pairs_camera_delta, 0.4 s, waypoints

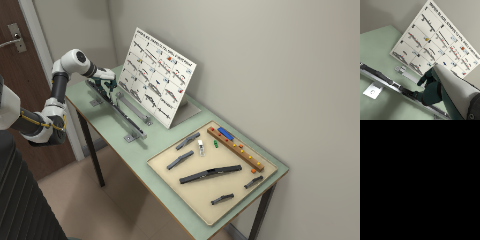R -312 -128 1314, 4 74 67, 79 -43 44, 6, tips 15 32 124, 16 62 126, 6 43 74, -10 41 66, -21 39 59. Base. Camera 916, 0 -73 -68

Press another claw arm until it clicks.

position x=+1 y=+6 z=+6 rotation rx=+1.0 ry=-1.4 rz=+1.5 grip=+1 thumb thumb_x=+0 thumb_y=+0 thumb_z=+0 index index_x=+0 index_y=+0 index_z=+0 middle middle_x=+0 middle_y=+0 middle_z=+0 ring ring_x=+0 ring_y=-1 ring_z=+0 little little_x=+0 little_y=+0 little_z=+0 | base forward=+0 left=+0 turn_left=+0.0
